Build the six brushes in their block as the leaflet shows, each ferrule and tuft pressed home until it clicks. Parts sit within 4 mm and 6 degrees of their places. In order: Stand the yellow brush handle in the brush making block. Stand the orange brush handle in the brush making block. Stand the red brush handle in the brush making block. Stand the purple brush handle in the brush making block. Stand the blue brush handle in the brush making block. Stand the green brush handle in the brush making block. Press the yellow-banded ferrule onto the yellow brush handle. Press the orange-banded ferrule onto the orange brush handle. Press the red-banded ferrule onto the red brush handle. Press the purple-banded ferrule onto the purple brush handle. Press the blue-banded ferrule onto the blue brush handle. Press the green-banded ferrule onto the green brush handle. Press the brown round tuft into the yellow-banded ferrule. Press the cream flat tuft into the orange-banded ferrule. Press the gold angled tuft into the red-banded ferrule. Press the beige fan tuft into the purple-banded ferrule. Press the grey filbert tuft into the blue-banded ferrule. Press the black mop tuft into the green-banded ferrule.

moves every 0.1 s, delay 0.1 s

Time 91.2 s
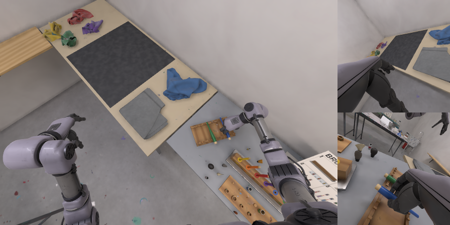C568 R596709304502600496404500472013t515534624i522563625m505562625r489540557l472540551e610635241 L413639284500600500523500403096t515512623i526395624m505394625r484394622l460398603e430646203 E486568

hold
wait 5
R500491500
R500481500
R501473501
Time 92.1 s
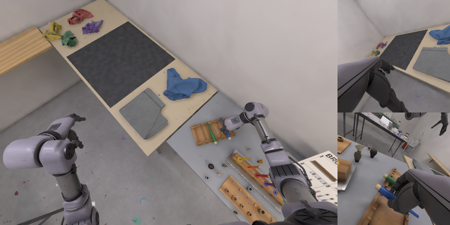C568 R596707304501600496404500472013t515534624i522563625m505562625r489538558l472540551e611635241 L413639284500600500523500403096t515512623i526395624m505394625r484394622l460398603e430646203 E486568

R500470501
R500473500
R500482499
R500491499
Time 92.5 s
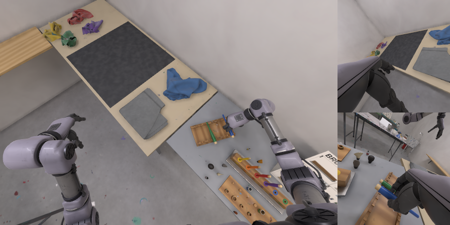C568 R596696304502600496404501472013t515534624i522563625m505562625r489538558l472540551e618630238 L413639284500600500523500403096t515512623i526395624m505394625r484394622l460398603e430646203 E486568

hold
hold
hold
B498498495
B491493482
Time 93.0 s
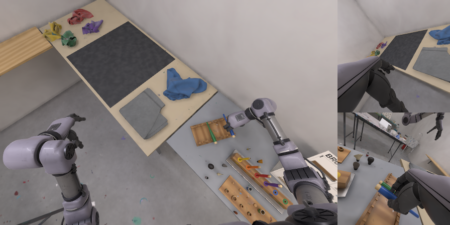C568 R596694304502600496404500472013t515534624i522563625m505562625r489538558l472540551e620629238 L413639284500600500523500403096t515512623i526395624m505394625r484394622l460398603e430646203 E486568

B480486464
B471479448
B466475439
B466475438
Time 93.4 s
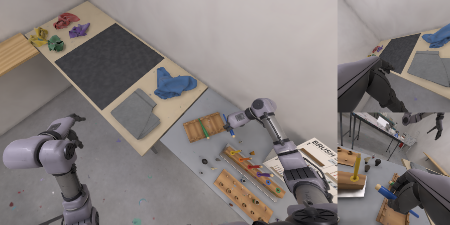C567 R593696304501600496403500475013t515534624i522563625m505562625r489538558l472540551e616631238 L409641289500600500521500402096t515512623i526395624m505394625r484394622l460398603e425647207 E486568

B470479444
B478484458
B488491477
hold
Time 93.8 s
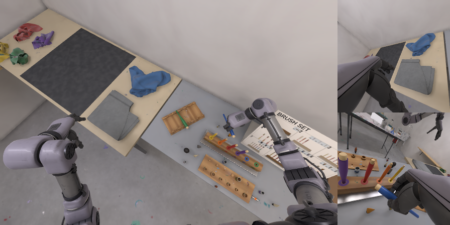C568 R595693303501600496404500473013t515534624i522563625m505562625r489538558l472540551e618628237 L412639284500600500523500403096t515512623i526395624m505394625r484394622l460398603e428645204 E486568

hold
hold
hold
hold
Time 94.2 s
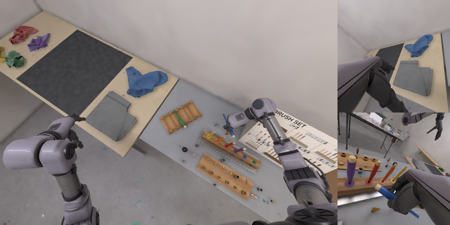C568 R589696305501600496404500473013t515534624i522563625m505562625r489538558l472540551e614631239 L406641285500600500523500403096t515512623i526395624m505394625r484394622l460398603e424648204 E486568

hold
R501499500500499499500
R506496497500496496500
R512492495500492492500
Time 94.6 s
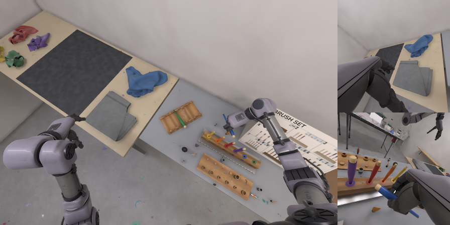C568 R590696304502600496404501472013t515534624i522563625m505562625r489538558l472540551e614631239 L407641285500600500523500403096t515512623i526395624m505394625r484394622l460398603e424648204 E486568

R518490491500489489500
R523488488500487487500
R527488487500486486500
R527488487501486486500
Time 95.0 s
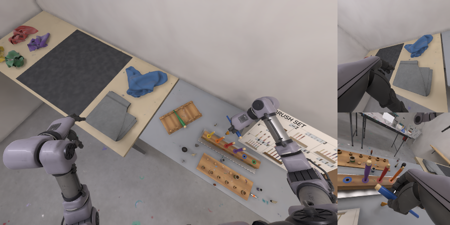C568 R598692301517599497410514459013t515534624i522563625m505562625r489538558l472540551e616630237 L407641285500600500523500403096t515512623i526395624m505394625r484394622l460398603e424648204 E486568

R526488486501486486500
R526489485500486486500
R524490485500486487500
R523491485500486487500
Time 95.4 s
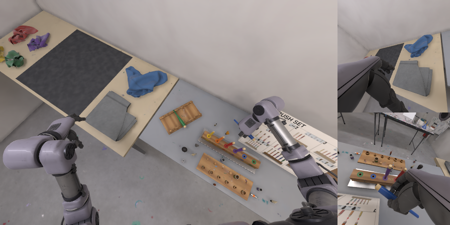C568 R609687296536593504425532442013t515534624i522563625m505562625r489538558l472540551e621626233 L407641285500600500523500403096t515512623i526395624m505394625r484394622l460398603e423648204 E486568

R522491485500486486500
R520491485500486486500
R518492486500487486500
R518492486500487486500
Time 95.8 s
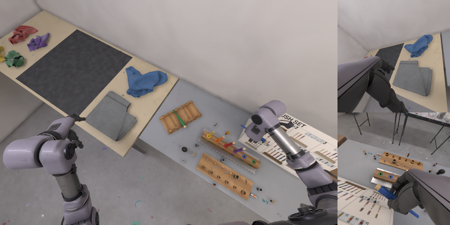C568 R619683290551585514446544429013t515534624i522563625m505562625r489538558l472540551e625623227 L407641285500600500523500403096t515512623i526395624m505394625r484394622l460398603e423648204 E486568

R516493485501486486500
R514494485501486486500
R511495486500486486500
R509495487500487486500
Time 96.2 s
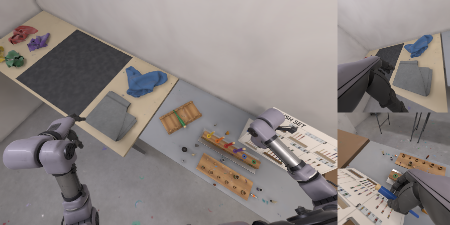C568 R627679284563573526471554421013t515534624i522563625m505562625r489538558l472540551e625623219 L407641285500600500523500403096t515512623i526395624m505394625r484394622l460398603e423648204 E486568

R508495487500487486500
R508496487501486486500
R506497487501486486500
R504498487501486486500
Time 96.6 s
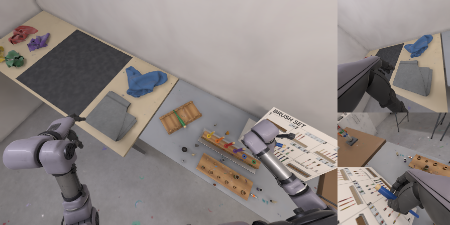C568 R631677279570560540498557418013t515534624i522563625m505562625r489538558l472540551e619629208 L407641285500600500523500403096t515512623i526395624m505394625r484394622l460398603e424648204 E486568

R502498488501486486500
R501499487501486485500
R499499488501486486500
R497500489501486486500
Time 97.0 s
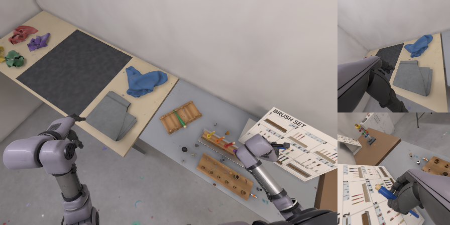C568 R632675275571545554526555421013t515534624i522563625m505562625r489538558l472540551e610633195 L407641285500600500523500403096t515512623i526395624m505394625r484394622l460398603e424648204 E486568

R495501490501486486500
R494502490501486486500
R492502490501486486500
R491502491501486486500
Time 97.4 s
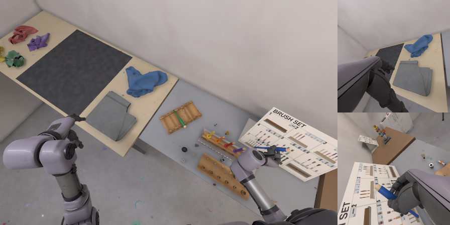C568 R630675271566531569551548429013t515534624i522563625m505562625r489538558l472540551e600634183 L407641285500600500523500403096t515512623i526395624m505394625r484394622l460398603e424648204 E486568

R490503492501486486500
R489504492501486486500
R487505492501486486500
R486506493500486486500
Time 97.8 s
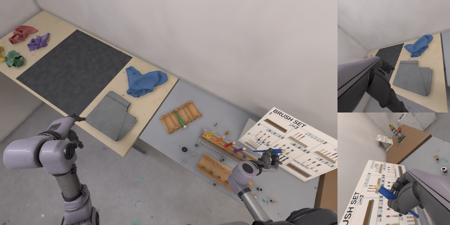C568 R625676268556518581573536442013t515534624i522563625m505561625r489538558l472540551e594632174 L407641285500600500523500403096t515512623i526395624m505394625r484394622l460398603e424648204 E486568

R485507494500486487500
R484508495501485487500
R483510495501485487500
R483512496501486486500
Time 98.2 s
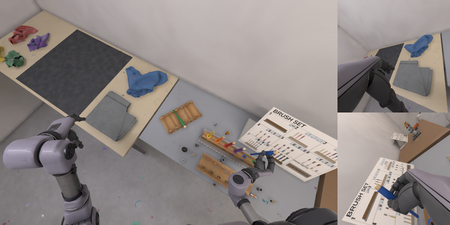C568 R618678266541508591589520458013t515534624i522563625m505561625r489538558l472540551e590631169 L407641285500600500523500403096t515512623i526395624m505394625r484394622l460398603e424648204 E486568

R485514497500486486500
R488514498500486487500
R493514499500490491500
R498514500500494495500
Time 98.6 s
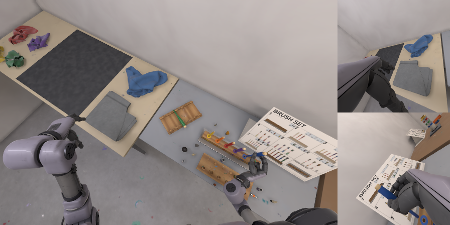C568 R611684265523501597597502477013t515534624i522563625m505561625r489538558l472540551e590632170 L407641285500600500523500403096t515512623i526395624m505394625r484394622l460398603e424648204 E486568

R499510500500497498500
hold
hold
hold
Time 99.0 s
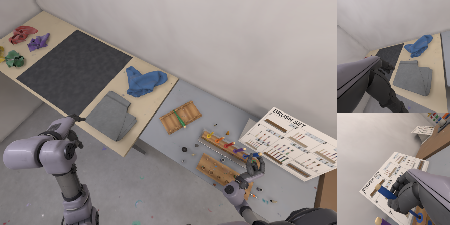C568 R610687265517500599598497483013t515534624i522563625m505561625r489538558l472540551e590633173 L407641285500600500523500403096t515512623i526395624m505394625r484394622l460398603e424648204 E486568

R501501500
R501503500500500499500
R501504501
R500503500
R500502500
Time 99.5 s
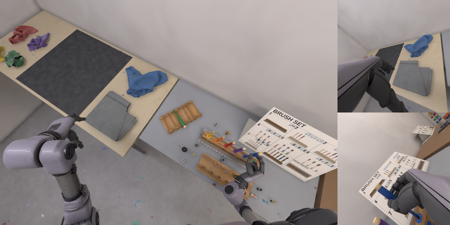C568 R610688265517500599598496483013t515534624i522563625m505561625r489538558l472540551e589634173 L407641285500600500523500403096t515512623i526395624m505394625r484394622l460398603e424648204 E486568

R500502500
hold
R500501500
hold
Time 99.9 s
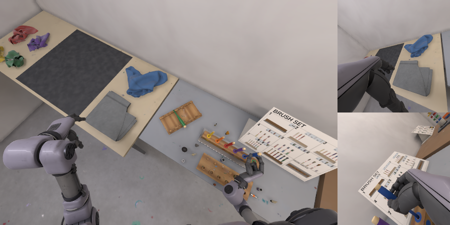C568 R610689265517500599598496483013t515534624i522563625m505561625r489538558l472540551e589634174 L407641285500600500523500403096t515512623i526395624m505394625r484394622l460398603e424648204 E486568

R500501500
R500502500
R500503500
R500503500
R500504500
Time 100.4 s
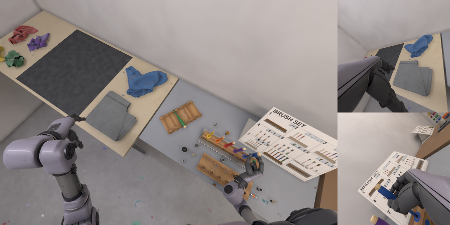C568 R610690265517500599598496483013t515534624i522563625m505561625r489538558l472540551e589635174 L407641285500600500523500403096t515512623i526395624m505394625r484394622l460398603e424648204 E486568

R500505500
R500506500
R500506500
R500506500
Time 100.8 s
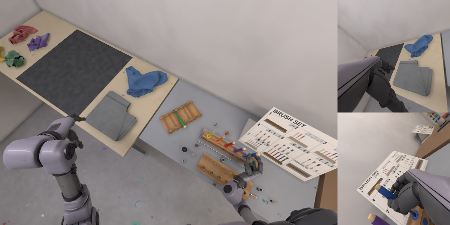C568 R610692265517499599598496483013t515534624i522563625m505561625r489538558l472540551e588636175 L407641285500600500523500403096t515512623i526395624m505394625r484394622l460398603e424648204 E486568

R500505500
R500505500
R500505500
R500506500
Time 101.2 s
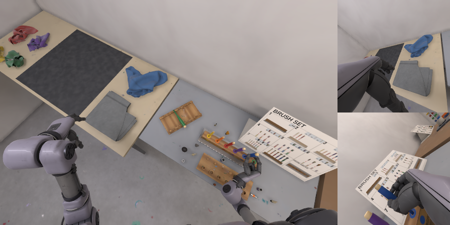C568 R610695265517499599598496483013t515534624i522563625m505561625r489538558l472540551e587637177 L407641285500600500523500403096t515512623i526395624m505394625r484394622l460398603e424648204 E486568

R500506500
R500505500
R500505500
R500506500
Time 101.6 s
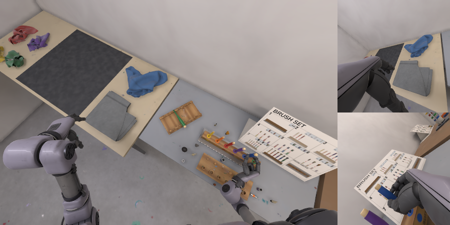C568 R610697265517499599598496483013t515534624i522563625m505561625r489538558l472540551e587638178 L407641285500600500523500403096t515512623i526395624m505394625r484394622l460398603e424648204 E486568

R500506500
R500505500
R500504500
hold
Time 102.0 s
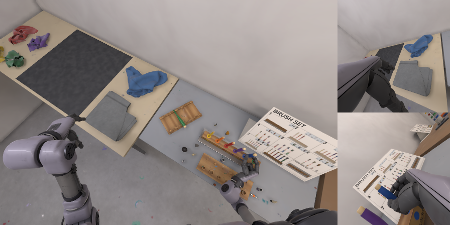C568 R610699265517499599598496483013t515534624i522563625m505561625r489538558l472540551e586639180 L407641285500600500523500403096t515512623i526395624m505394625r484394622l460398603e424648204 E486568

R500500500
hold
hold
hold
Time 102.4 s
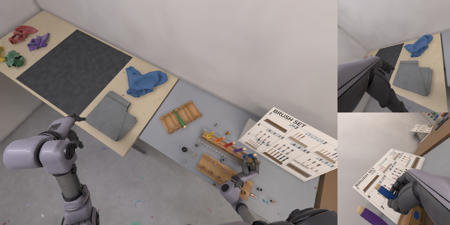C568 R610699265517500599598496483013t515534624i522563625m505561625r489538558l472540551e586639180 L407641285500600500523500403096t515512623i526395624m505394625r484394622l460398603e424648204 E486568

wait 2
Rt502519492
R499500500t501509497i500495498m500495498
Rt500500501i500501500m500500501
Rt500499500m500501500
Ri500501500
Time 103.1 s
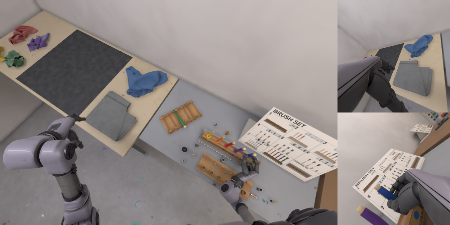C568 R610699265517500599598496483016t515532624i522564625m505562625r489538558l472540551e586639180 L407641285500600500523500403096t515512623i526395624m505394625r484394622l460398603e424648204 E486568

Rt500500499i500501500m500501499
Rt500499500i500502500m500502500
Rt500495500i500505500m500506500r500500501l500500501
Rt500493500r500501504l500499504
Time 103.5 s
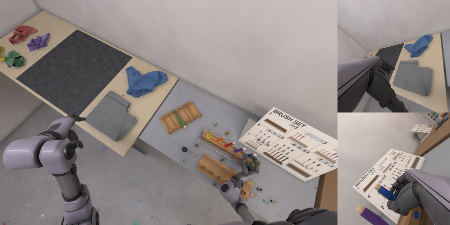C568 R610699265517500599598496483019t515531624i522566625m505564625r489538558l472540551e586639180 L407641285500600500523500403096t515512623i526395624m505394625r484394622l460398603e424648204 E486568

Rr500501505l501497505
Rr500501505l501498506
R499500494i500499500r500501504
R498500485l500500503
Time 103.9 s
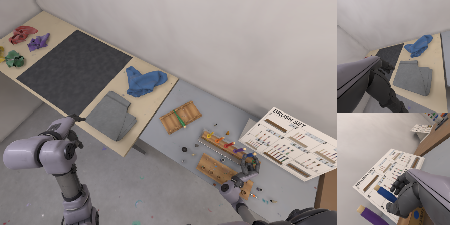C568 R610699265517500599598496483029t515525624i523570625m505569625r489539564l473538557e586639180 L407641285500600500523500403096t515512623i526395624m505394625r484394622l460398603e424648204 E486568

R496501481500503503500l500500502
R495502483499506507500r500501501
R494502489498509510500
R494501491498512513500
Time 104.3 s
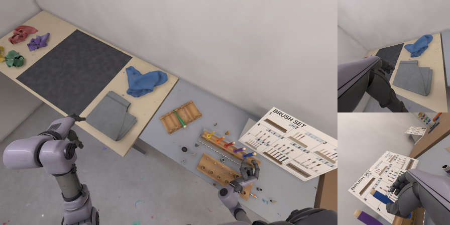C568 R609700258523502597597503477029t515525624i522569625m505569625r489540566l473538559e583638176 L407641285500600500523500403096t515512623i526395624m505394625r484394622l460398603e424648204 E486568

R493501493498513514500
R492501494498513514500
R493501495497514514500
R493501495497514515500
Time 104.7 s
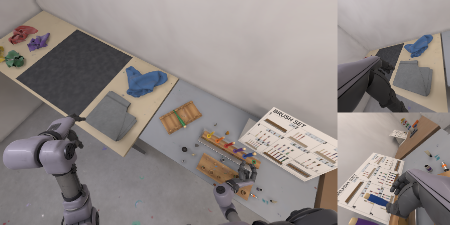C568 R606701254539511591589521459029t515525624i522569625m505569625r489540566l473538559e577636170 L407641285500600500523500403096t515512623i526395624m505394625r484394622l460398603e424648204 E486568

R493501496498513514500
R493500497498514514500
R492501498498514514500
R492501498498513514500
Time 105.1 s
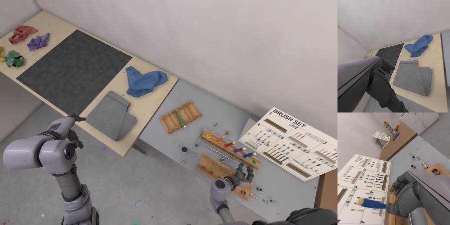C568 R604701252553524581573536442029t515525624i522569625m505569625r489540566l473538559e569636168 L407641285500600500523500403096t515512623i526395624m505394625r484394622l460398603e424648204 E486568

R492500498497513514500
R492500499497514515500
R492500500498514515500
R492500500498513514500
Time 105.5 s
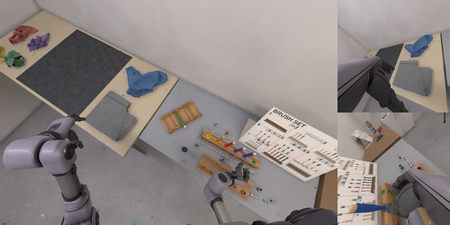C568 R601702251561539569551547428029t515525624i522569625m505569625r489540566l473538559e563637168 L407641285500600500523500403096t515512623i526395624m505394625r484394622l460398603e424648204 E486568

R492500500497513514500
R492500501497514514500
R491500502498514514500
R491500502498514514500
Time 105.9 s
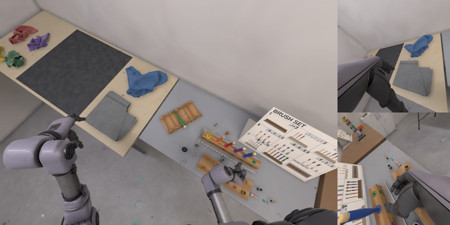C568 R597703251563554556526552419029t515525624i522569625m505569625r489540566l473538559e560639171 L407641285500600500523500403096t515512623i526395624m505394625r484394622l460398603e424648204 E486568

R492500502497513514500
R491500503497514515500
R491500504497514514500
R491501504497514514500
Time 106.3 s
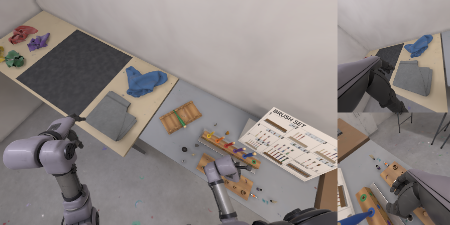C568 R593704251560569541499552415029t515525624i522568625m505569625r489540566l473538559e563642177 L407641285500600500523500403096t515512623i526395624m505394625r484394622l460398603e424648204 E486568

R491501505498513514500
R491500505498514515500
R490500506497514515500
R490500507497514515500
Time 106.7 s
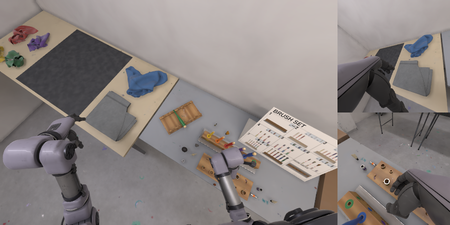C568 R589704252551581528472547416029t515525624i522568625m505569625r489540566l473538559e571645183 L407641285500600500523500403096t515512623i526395624m505394625r484394622l460398603e424648204 E486568

R490500507497513514500
R489501508498514515500
R488501510498514515500
R487501510497514515500
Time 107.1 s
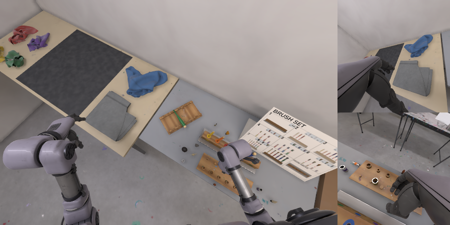C568 R583705255537591517448536422029t515525624i522568625m505569625r489540566l473538559e584645190 L407641285500600500523500403096t515512623i526395624m505394625r484394622l460398603e424648204 E486568

R486501511497514515500
R484501513497514515500
R483501516498514515500
R481501518498514515500
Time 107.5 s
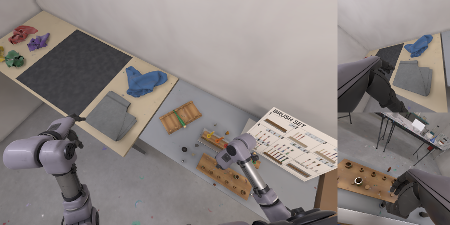C568 R576705260520598507428520433029t515525624i522568625m505569625r489540566l473538559e598641198 L407641285500600500523500403096t515512623i526395624m505394625r484394622l460398603e424648204 E486568

R478501521498514514500
R473502526498513514500
R468502532499509510500
R464502537
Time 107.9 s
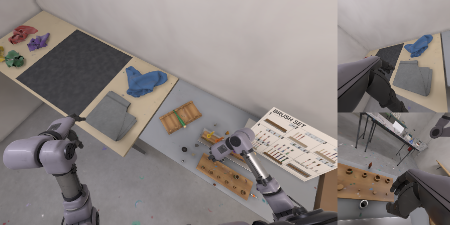C568 R565706269501600502415502447029t515525624i522568625m505569625r489540566l473538559e602641207 L407641285500600500523500403096t515512623i526395624m505394625r484394622l460398603e424648204 E486568

R460501541500501501500
R460500543
R462499545
R463500544
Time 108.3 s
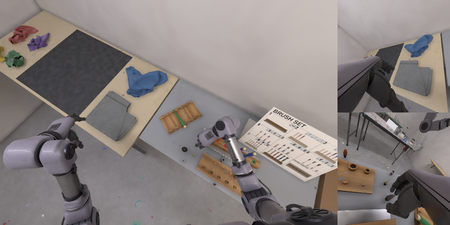C568 R549706287499600502414500449029t515525624i522568625m505569625r489540566l473538559e581650221 L407641285500600500523500403096t515512623i526395624m505394625r484394622l460398603e424648204 E486568

R463500545
R463500545
R464501546
R465502546
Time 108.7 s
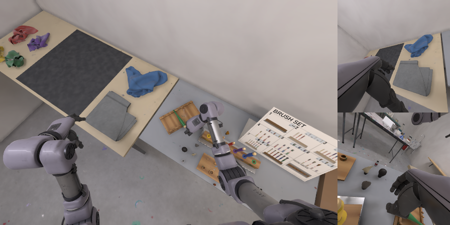C568 R533706305499600502414500449029t515525624i522568625m505569625r489540566l473538559e562651239 L407641285500600500523500403096t515512623i526395624m505394625r484394622l460398603e424648204 E486568

R469503542
R474505535
R482508524
R490510514
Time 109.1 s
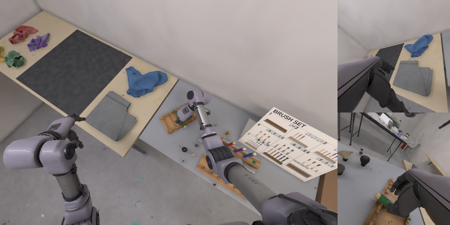C568 R521708322499600502414500449029t515525624i522568625m505569625r489540566l473538559e549643258 L407641285500600500523500403096t515512623i526395624m505394625r484394622l460398603e424648204 E486568

R497508506
R499504502
hold
hold
R500501499
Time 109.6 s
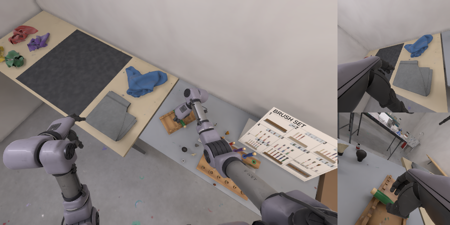C568 R519711325499600502414500449029t515525624i522568625m505569625r489540566l473538559e547640263 L407641285500600500523500403096t515512623i526395624m505394625r484394622l460398603e424648204 E486568

R501505499
R501510500500500501500
R500514500
R500515500
